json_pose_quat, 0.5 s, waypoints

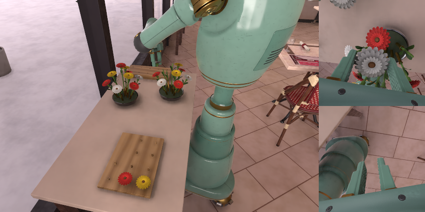R 274 -298 1004, 0 0 -100, 14 -99 0, 22. L 389 154 1019, -32 12 -94, 31 -92 -22, 56. Base. Camera -444 802 1551, 60 -48 -63, -63 -78 0
{"right": {"position": [0.274, -0.298, 1.004], "rotation": [0.001, -0.998, -0.068, -0.001], "gripper": 0.022}, "left": {"position": [0.389, 0.154, 1.019], "rotation": [0.088, -0.969, -0.173, 0.150], "gripper": 0.056}, "base": [0.000, 0.000, 0.000]}

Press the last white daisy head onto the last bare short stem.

{"left": {"position": [0.417, 0.060, 1.015], "rotation": [0.104, -0.963, -0.172, 0.178], "gripper": 0.046}}
